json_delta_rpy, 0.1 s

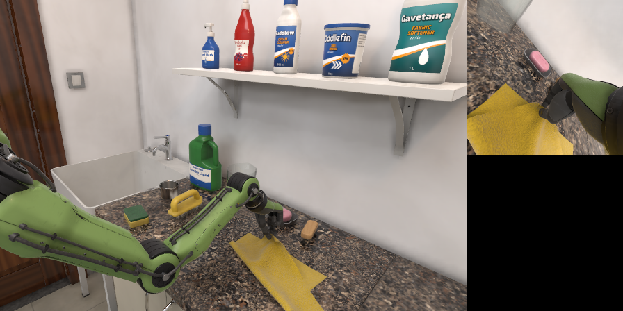R 680 -250 50, 4 -23 -97, 100 8 2, 0, tips 16 40 123, 16 54 124, 7 45 63, -10 43 56. Camera 73 -683 564, 67 67 -33, 71 -70 2

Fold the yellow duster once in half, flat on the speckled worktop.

{"arm": {"position": {"x": 0.6, "y": 9.2, "z": -1.2}, "rotation": {"roll": -0.3, "pitch": -0.1, "yaw": 1.8}, "thumb": {"thumb_x": -0.4, "thumb_y": -1.9, "thumb_z": 0.5}, "index": {"index_x": -0.5, "index_y": 1.4, "index_z": 0.5}}}
